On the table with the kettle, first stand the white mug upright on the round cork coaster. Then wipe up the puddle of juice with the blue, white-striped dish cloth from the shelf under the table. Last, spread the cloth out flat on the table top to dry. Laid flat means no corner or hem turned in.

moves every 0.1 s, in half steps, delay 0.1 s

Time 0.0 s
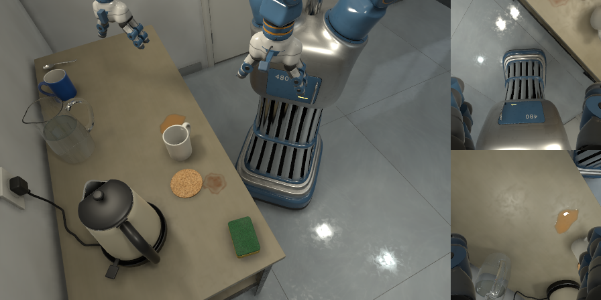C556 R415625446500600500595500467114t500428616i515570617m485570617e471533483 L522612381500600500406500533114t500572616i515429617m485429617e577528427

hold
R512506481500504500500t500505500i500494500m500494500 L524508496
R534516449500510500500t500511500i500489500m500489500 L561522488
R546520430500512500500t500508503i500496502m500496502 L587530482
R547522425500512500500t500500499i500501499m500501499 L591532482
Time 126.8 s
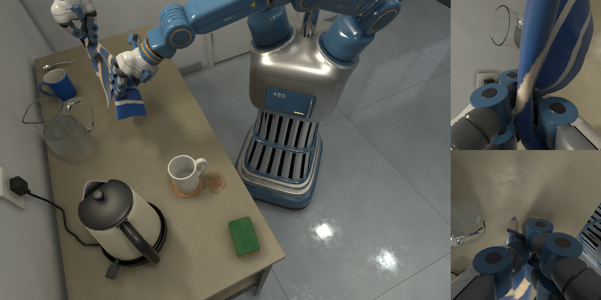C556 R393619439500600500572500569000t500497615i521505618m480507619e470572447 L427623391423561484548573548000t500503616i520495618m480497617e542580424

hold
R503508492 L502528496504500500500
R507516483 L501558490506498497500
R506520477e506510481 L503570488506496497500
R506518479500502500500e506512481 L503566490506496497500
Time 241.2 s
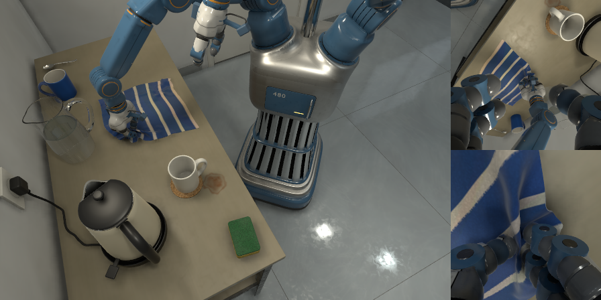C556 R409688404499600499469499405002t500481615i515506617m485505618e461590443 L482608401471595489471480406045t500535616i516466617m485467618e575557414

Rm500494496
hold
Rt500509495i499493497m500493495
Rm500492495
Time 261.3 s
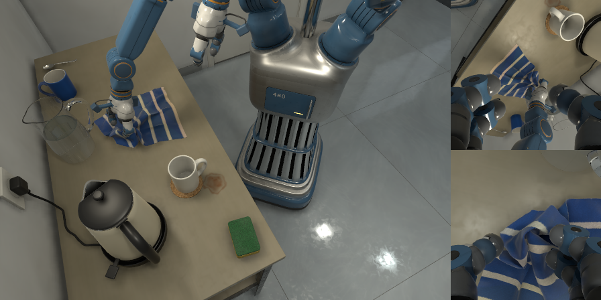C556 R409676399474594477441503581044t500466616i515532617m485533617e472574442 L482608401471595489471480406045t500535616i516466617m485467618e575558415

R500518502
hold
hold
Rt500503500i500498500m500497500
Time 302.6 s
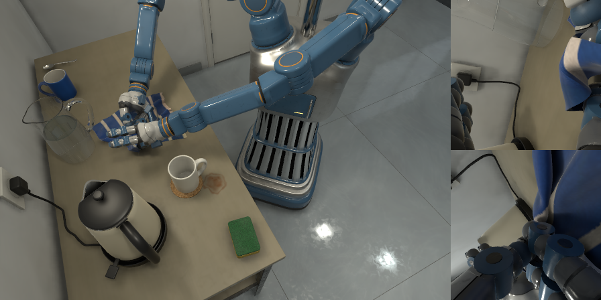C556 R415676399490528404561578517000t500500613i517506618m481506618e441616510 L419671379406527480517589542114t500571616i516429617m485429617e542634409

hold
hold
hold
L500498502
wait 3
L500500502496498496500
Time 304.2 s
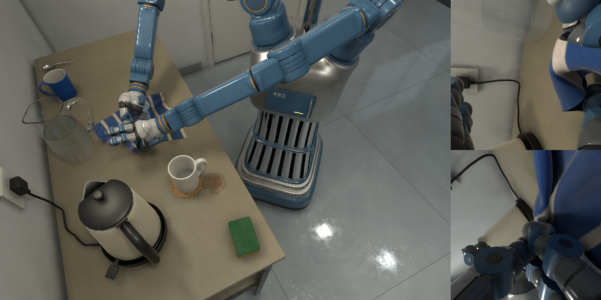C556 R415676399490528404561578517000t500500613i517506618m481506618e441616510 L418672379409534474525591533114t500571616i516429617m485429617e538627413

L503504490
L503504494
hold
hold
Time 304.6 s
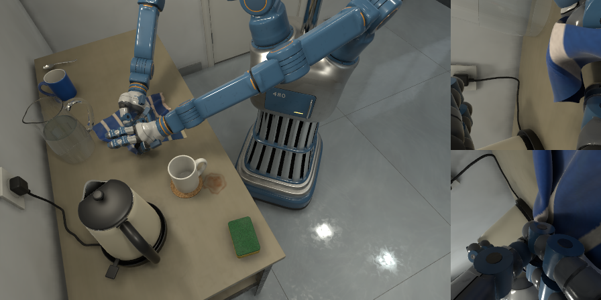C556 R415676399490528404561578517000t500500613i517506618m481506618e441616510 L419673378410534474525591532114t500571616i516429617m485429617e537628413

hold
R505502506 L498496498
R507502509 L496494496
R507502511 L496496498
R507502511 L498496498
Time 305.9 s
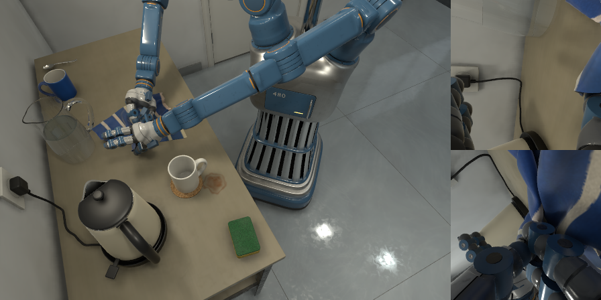C556 R419678405490528404561578517000t500500613i517506618m481506618e443617516 L417671376410534474525591532114t500571616i516429617m485429617e536630417

R500500500
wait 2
R500502502501496512500
R500502504504494524500 L498500500
R500502504506492526500 L498500502500498500500
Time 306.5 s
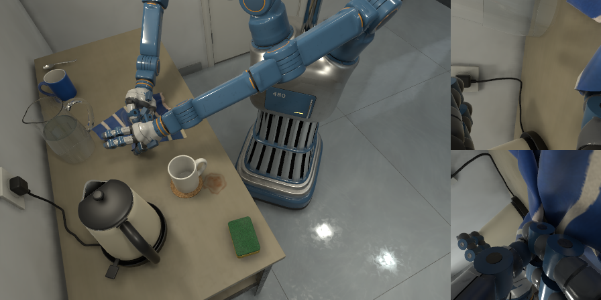C556 R419679405491528404558580518000t500500613i517506618m481506618e443617516 L417671376410534474525591532114t500571616i516429617m485429617e536630417

R500502504506492526500 L498500504
R500504504507492528500 L498500500
R500504504508492525500 L498502500
R500502504510490523500 L500502500
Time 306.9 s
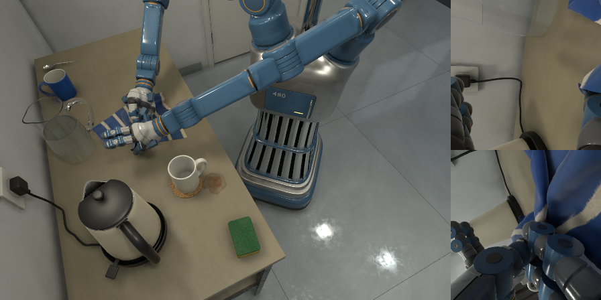C556 R419679406490531405539589525000t500500613i517506618m481506618e443618518 L417671376410534474525591532114t500571616i516429617m485429617e535631418

R500504502514490523500 L500504500
R500504502516490523500 L500504500
R498504502516490521500
R498504504518490520500 L500502500
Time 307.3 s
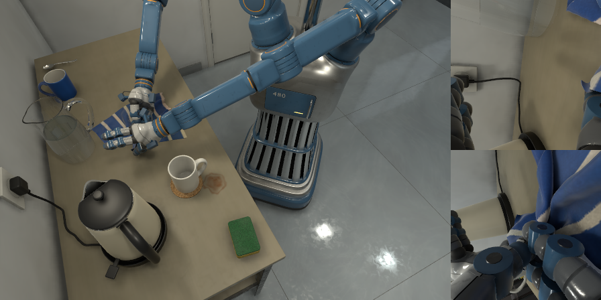C556 R419680407491538408520591536000t500500613i517506618m481506618e443615517 L416672377410534474525591532114t500571616i516429617m485429617e534633420

R500504502516490521500
R500502502509494513500
hold
L500500500
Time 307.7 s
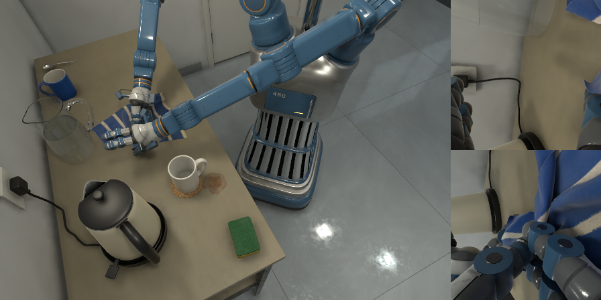C556 R419681407491546412505589546000t500500613i517506618m481506618e442611515 L416673376410534474525591532114t500571616i516429617m485429617e534634420

R500500500
hold
hold
L504494496t500499500i500503500m500503500
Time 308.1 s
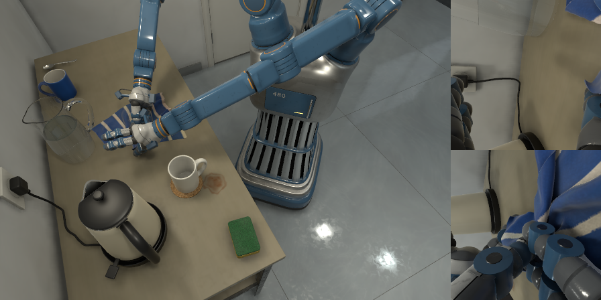C556 R418681407491547412505588546000t500500613i517506618m481506618e442611515 L416673376410534474525591532114t500571616i516429617m485429617e534634421

L509486491t500492500i500509500m500509500
L517466488t500488500i500512500m500512500
L527446490t500489500i500511500m500511500
L536434499t500490499i500511499m500511499
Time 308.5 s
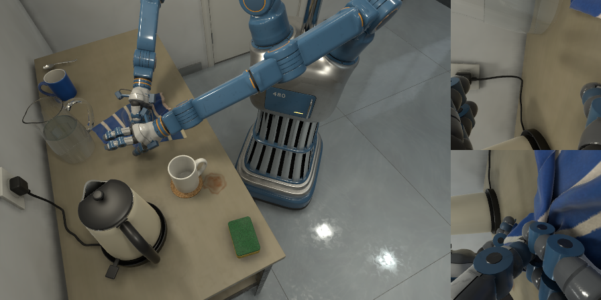C556 R418681407491547412505588546000t500500613i517506618m481506618e442611515 L418669375410534474525591532105t500565617i516437618m485437618e537627415

L539432507502500500500t500490500i500511500m500511500
L533450509510494501500t500489500i500512500m500511500
L523472510518488502500t500489500i500512500m500512500
L513486509522484502500t500489500i500512500m500512500
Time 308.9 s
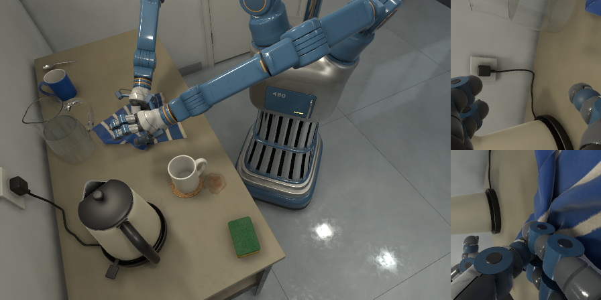C556 R419681407491547412505589546000t500500613i517506618m481506618e442611515 L426656375410534473523590536081t500553616i516450617m485449617e544607406

L509492505526480504500t500489500i500512500m500512500
L506494503528478503500t500488500i500512500m500512500
L507494505526478504500t500488500i500512500m500512500
L509492505526478504500t500487500i500512500m500512500
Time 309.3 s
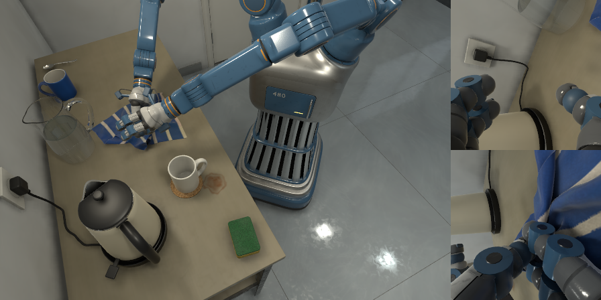C556 R418681407491547412505588546000t500500613i517506618m481506618e442611515 L429654376414538467514582556055t500540616i516462618m485462618e544600408

L509494505528480503500t500487500i500512500m500513500
L509494505527480506500t500486500i500513500m500513500
L511494507526478504500t500489499i500511499m500511499
L511494509526478504500t500495498i500504498m500504498
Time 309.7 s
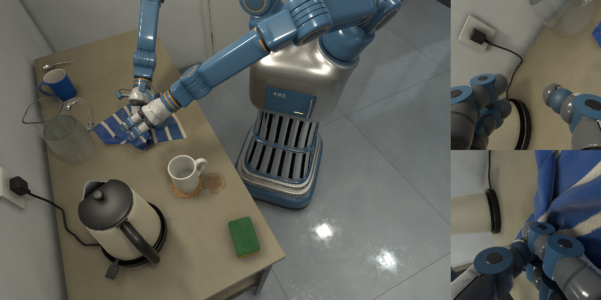C556 R418681407491547412505588546000t500500613i517506618m481506618e442611515 L430653377418542462501568573028t500526617i516475618m485475618e543595412

L511492509526480504500t500497499i500503499m500503499
L513494507528480503500
L512492505528478503500t500495498i500504499m500504499e503484508
L513494507526478504500t500491496i500507497m500507497e503486506
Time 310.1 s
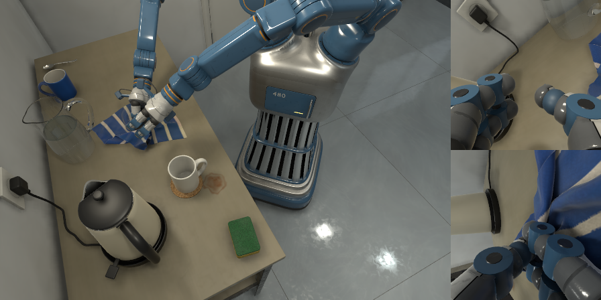C556 R418681407491547412505588546000t500500613i517506618m481506618e442611515 L433651379423548458486551585017t500520616i516481617m485481617e542589415

L513496509526478504500t500498501i500503501m500503501
L511492507526480504500t500499500i499500500m500501500
L512492505526480504500t500503503i500498502m500499502
Rt500507495 L513494507527478506500t500499500i500501500m500501500
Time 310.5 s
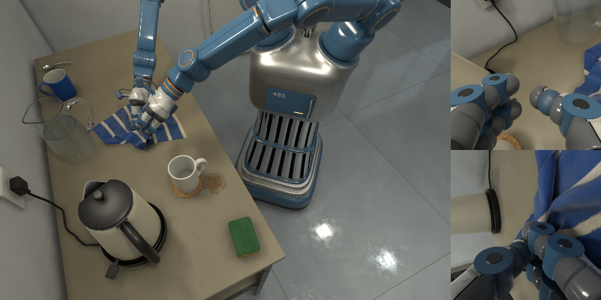C556 R418681407491547412505589546000t500500613i517506618m481506618e442611515 L435650381428555457470532590008t500516615i515484617m485484617e543586417

L513494507529478505500t500496498i500504498m500503498
L513492507528478503500t500501500i500501500m500501500
L512492505526480504500t500502501m500499501
L511494507526480504500
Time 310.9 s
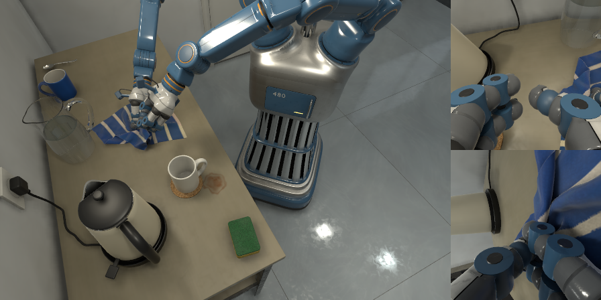C556 R418681407491547412505588546000t500500613i517506618m481506618e442611515 L438648382434562458454511588006t500514614i515486616m485486616e545584416

L511494507528478503500
L512494505526478504500
L513494507526480504500
L513492507529480505500
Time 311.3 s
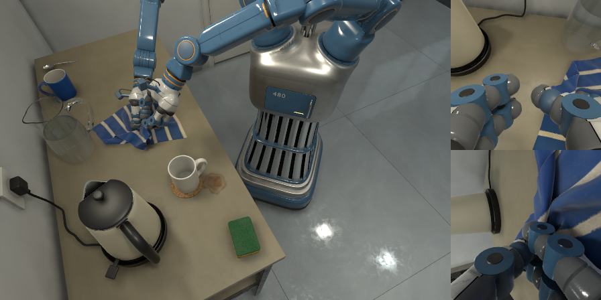C556 R418681407491547412505588546000t500500613i517506618m481506618e442611515 L441647383438568461440492580010t500517616i515485617m485484617e546584414

L512492505527478506500
L511494507526478504500
L511494507528480503500
L512494505528480503500
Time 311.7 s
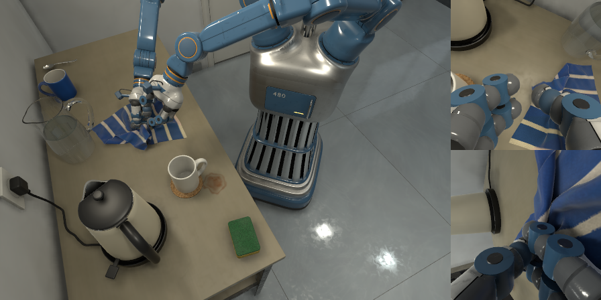C556 R418681407491547412505588546000t500500613i517506618m481506618e442611515 L443646385442574466429473565010t500517616i515485617m485484618e549583412

L511494505526480504500
L509496505526478504500
L509496505527478506500
L509496505527480506500
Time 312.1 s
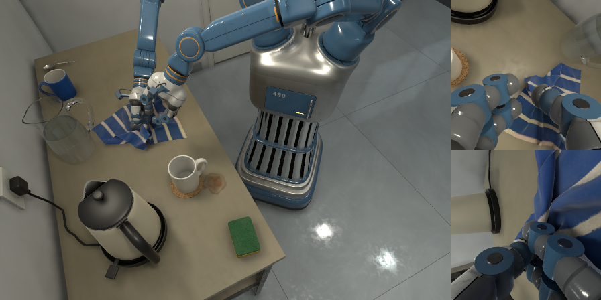C556 R418681407491547412505588546000t500500613i517506618m481506618e442611515 L446645386444578473421459545010t500517616i515485617m485484618e550583410

L509496505528480503500
L510498503528478503500
L509498505526478504500
L511498509522476502500
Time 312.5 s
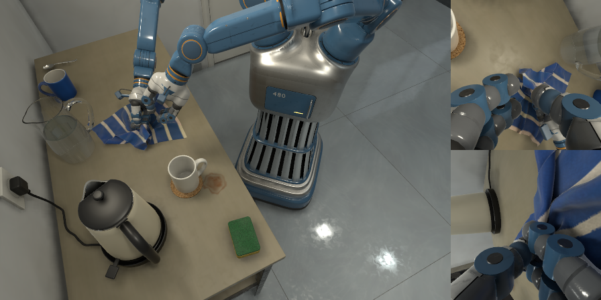C556 R418681407491547412505588546000t500500613i517506618m481506618e442611515 L448644387445581481417449521010t500517616i515485617m485484618e552584407

L515500511518472500500
L515500511516470499500
L515500511516470497500
L515502513516470497500
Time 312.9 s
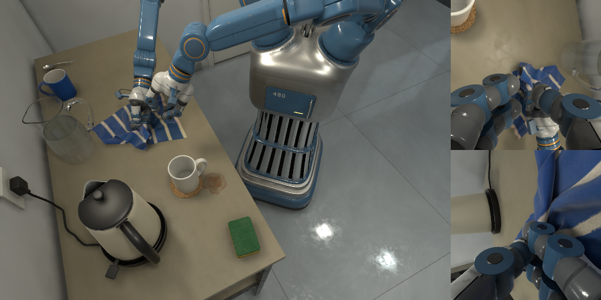C556 R418681407491547412505588546000t500500613i517506618m481506618e442611515 L450644389448584482416447495010t500517616i515485617m485484618e553581408

L515504513516470497500
L513504513516470497500
L513506513516468497500
L513508513516468497500
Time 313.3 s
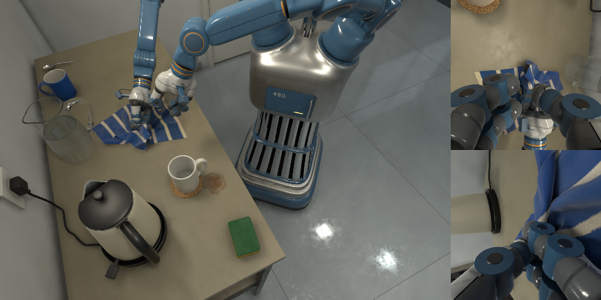C556 R418681407491547412505588546000t500500613i517506618m481506618e442611515 L453645391454587481419451469010t500517616i515485617m485484618e553579411

L511506511516470497500
L511504511516470497500
L511506511514470497500
L511506511514470497500e491494515
